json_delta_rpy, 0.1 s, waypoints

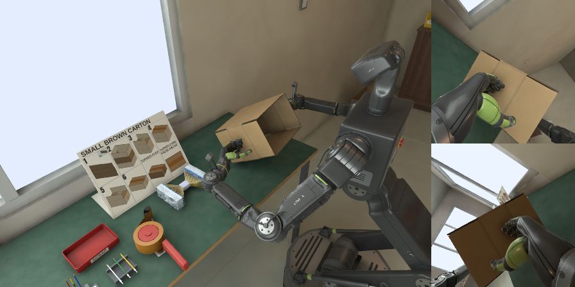R 458 -154 182, -48 86 16, 86 50 -8, 73, tips 15 3 124, 21 92 125, 4 90 125, -12 91 122, -27 90 109. L 456 163 174, -49 -86 16, -86 51 8, 72, tips 15 -3 125, 21 -90 126, 4 -90 125, -14 -92 122, -28 -92 108. Base. Camera -116 1032 942, 52 -62 -58, -79 -61 -6

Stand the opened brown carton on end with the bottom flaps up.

{"right": {"position": {"x": -2.3, "y": 7.6, "z": 6.0}, "rotation": {"roll": 0.4, "pitch": 5.8, "yaw": 1.6}, "grip": 0.83, "thumb": {"thumb_x": 0.0, "thumb_y": -0.3, "thumb_z": -0.4}, "index": {"index_x": -0.3, "index_y": 10.3, "index_z": -1.8}, "middle": {"middle_x": -0.1, "middle_y": 3.9, "middle_z": 1.0}, "ring": {"ring_x": 0.0, "ring_y": 1.9, "ring_z": -0.8}, "little": {"little_x": -0.5, "little_y": 2.5, "little_z": -1.0}}, "left": {"position": {"x": -2.7, "y": -7.2, "z": 7.9}, "rotation": {"roll": -0.6, "pitch": 5.3, "yaw": -1.7}, "grip": 0.79, "thumb": {"thumb_x": 0.1, "thumb_y": 0.1, "thumb_z": 0.0}, "index": {"index_x": 0.4, "index_y": -3.8, "index_z": -0.2}, "middle": {"middle_x": 0.0, "middle_y": -5.4, "middle_z": 0.9}, "ring": {"ring_x": 0.2, "ring_y": -9.2, "ring_z": -0.8}, "little": {"little_x": -0.4, "little_y": -1.0, "little_z": -0.6}}, "base": {"forward": -0.1, "left": 0.0, "turn_left": 0.0}}
